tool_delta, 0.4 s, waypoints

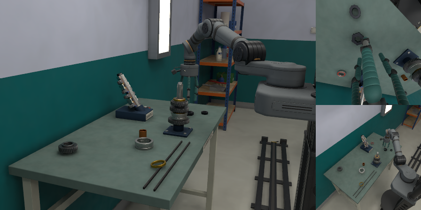R 180 414 1737, 1 100 -1, 81 -1 -58, 76. Base. Camera 516, 1 25 97, 100 -2 0

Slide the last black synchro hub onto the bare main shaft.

R545482548502501490500
